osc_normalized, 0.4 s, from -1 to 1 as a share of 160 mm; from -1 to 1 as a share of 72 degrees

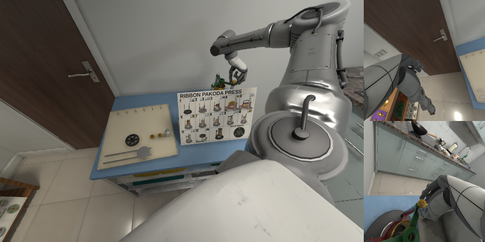R 475 -689 223, 1 1 -100, -89 -46 -1, 20, tips 15 32 134, 26 70 135, 6 66 135, -11 46 60. L 583 314 464, 0 0 -100, -100 0 0, 104, tips 9 10 133, 25 -112 135, 7 -113 135, -11 -113 131. Base. Head -35 50. Camera 118 -44 642, 52 -37 -77, -57 -82 0

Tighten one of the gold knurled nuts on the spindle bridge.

[0.000, -0.003, -0.005, 0.001, -0.001, -0.247, 0.54, -0.001, -0.023, 0.004, 0.001, 0.022, 0.007, 0.000, 0.025, 0.004, 0.000, 0.000, 0.000, -0.001, -0.005, 0.002, 0.000, 0.000, 0.000, -1.00, 0.000, 0.000, 0.000, 0.000, 0.000, 0.000, 0.000, 0.000, 0.000, 0.000, 0.000, 0.000, 0.000, 0.000, 0.000, 0.000, 0.000]
